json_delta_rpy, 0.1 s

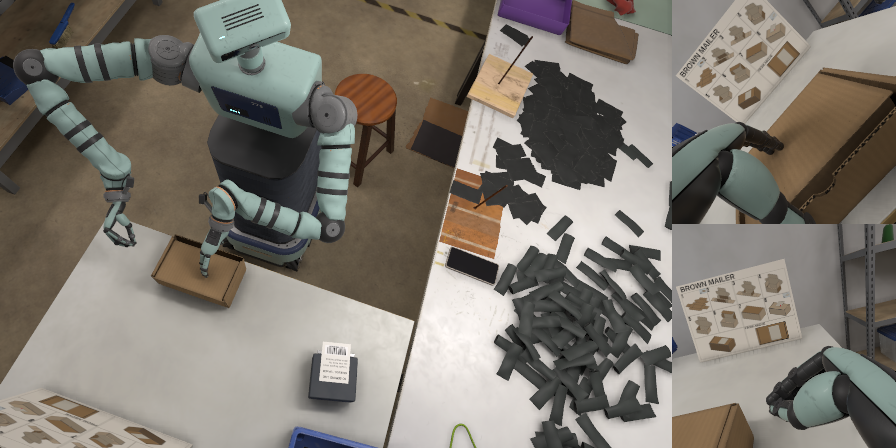R 543 -178 875, 35 78 -52, 91 -41 -1, 0, tips 12 39 103, 18 42 105, 3 43 104. L 497 27 833, 10 0 -100, -99 4 -10, 81, tips 12 9 104, 18 -90 104, 3 -97 104. Base. Camera 819 379 1992, -42 -4 -91, -30 95 10

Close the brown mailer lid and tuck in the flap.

{"left": {"position": {"x": -0.7, "y": -0.2, "z": -0.2}, "rotation": {"roll": 0.0, "pitch": -1.1, "yaw": 0.0}, "index": {"index_x": -0.3, "index_y": 1.2, "index_z": 0.5}, "middle": {"middle_x": -0.4, "middle_y": 1.4, "middle_z": 0.5}}}
